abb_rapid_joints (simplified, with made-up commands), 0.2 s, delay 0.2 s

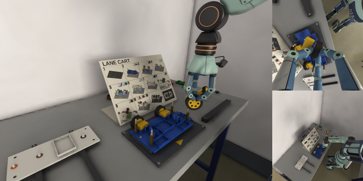R joints 12 -13 124 1 56 -119, 302 -66 163, 3 -3 -100, -29 96 -4, 15, tips 0 -22 148, 11 7 145, -10 7 145. Torso joints 165. Base. Camera 282 426 360, 44 -82 -37, -88 -47 0
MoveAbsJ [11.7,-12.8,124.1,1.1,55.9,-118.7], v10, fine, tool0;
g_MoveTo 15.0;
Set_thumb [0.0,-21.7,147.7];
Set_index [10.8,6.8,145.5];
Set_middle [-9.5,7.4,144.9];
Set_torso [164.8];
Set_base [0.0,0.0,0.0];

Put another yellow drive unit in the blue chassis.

MoveAbsJ [-8.5,-6.0,123.7,-4.9,48.9,-129.3], v500, fine, tool0;
g_MoveTo 0.0;
Set_thumb [0.0,-8.2,142.0];
Set_index [8.7,-2.9,142.0];
Set_middle [-7.4,-1.0,141.8];
